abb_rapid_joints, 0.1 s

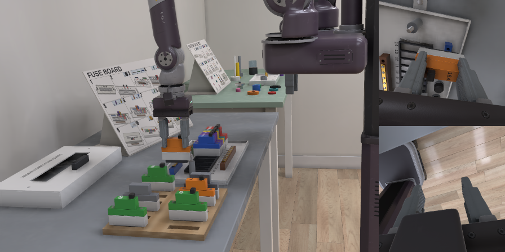R joints 62 28 40 113 -43 0 -19, 186 -425 132, 0 0 -100, 0 -100 0, 58. L joints 5 58 1 126 2 -5 -88, 361 214 95, 0 0 -100, 99 15 0, 44. Torso joints 834. Base. Camera -186 1347 427, 40 -89 -22, -92 -39 -6
T_ROB_R: MoveAbsJ [62.3,27.8,39.5,113.0,-43.5,-0.2,-18.6], vmax, fine, tool0;
T_ROB_R: g_MoveTo 57.6;
T_ROB_L: MoveAbsJ [4.7,58.3,1.1,125.8,2.2,-5.3,-88.3], vmax, fine, tool0;
T_ROB_L: g_MoveTo 44.4;
Set_torso [833.7];
Set_base [0.0,0.0,0.0];

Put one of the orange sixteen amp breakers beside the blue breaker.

T_ROB_R: MoveAbsJ [62.3,27.9,39.4,113.0,-43.5,-0.3,-18.6], vmax, fine, tool0;
T_ROB_L: MoveAbsJ [0.9,57.2,2.8,128.5,0.1,-8.6,-82.4], vmax, fine, tool0;
T_ROB_L: g_MoveTo 34.3;
Set_base [0.0,0.1,0.0];
